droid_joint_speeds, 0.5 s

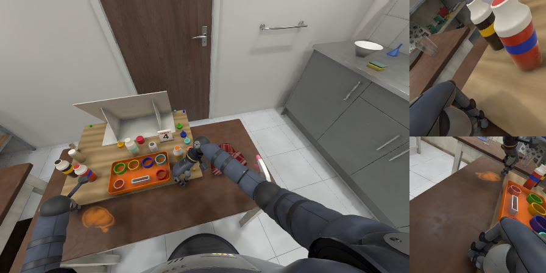R joints 32 2 -46 67 63 -82 -58, 416 65 18, -25 -4 -97, -18 98 1, 0, tips 16 47 122, 24 51 125, 7 49 125, -10 43 56, -22 42 51. L joints -19 23 21 106 -3 -73 57, 343 526 15, -1 0 -100, -41 -91 0, 0, tips 14 -54 119, 21 -40 122, 5 -39 119, -10 -43 56, -21 -41 51. Torso joints 745. Base. Camera 124 -7 702, 64 -6 -77, -9 -100 0

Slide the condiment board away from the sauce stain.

[0.16, -0.11, 0.03, -0.33, 0.04, 0.02, -0.14, 1.00, 0.000, 0.000, 0.000, 0.000, 0.000, 0.000, 0.000, 0.000, 0.000, 0.000, 0.000, 0.000, 0.000, 0.000, 0.000, 0.15, 0.04, -0.07, -0.13, -0.01, -0.02, 0.00, 1.00, 0.000, 0.000, 0.002, 0.000, 0.001, 0.000, -0.001, 0.003, 0.000, 0.000, 0.000, 0.000, 0.000, 0.000, 0.000, 0.000, 0.000, 0.000, 0.000]
